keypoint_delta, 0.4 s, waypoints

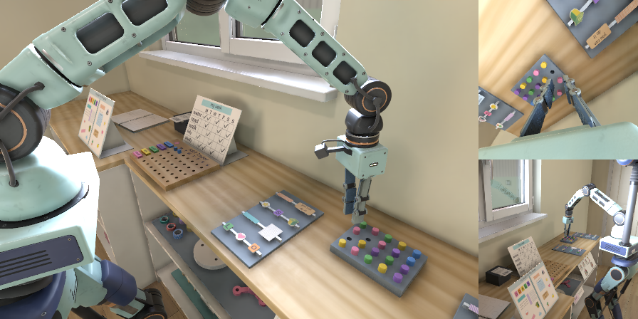R 265 426 518, 9 100 -1, -20 2 98, 24. Base. Camera 1281, -1 48 88, 100 2 0

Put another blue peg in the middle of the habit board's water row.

R599515407493500498518498499 B500500500
